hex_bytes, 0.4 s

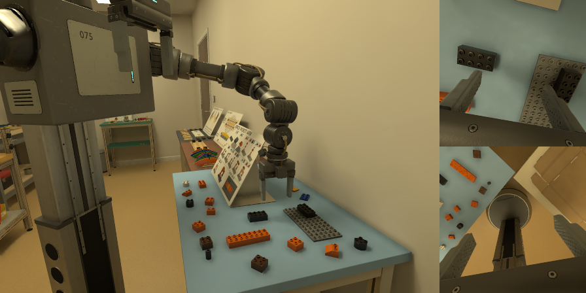R -130 -48 459, 0 100 0, -38 0 -93, 110. L 182 354 746, 0 100 0, 98 0 18, 84. Camera 439, -1 23 97, 100 3 0

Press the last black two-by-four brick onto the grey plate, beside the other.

8017FF8008008007FF00082359A7FE7E97FA8303D7
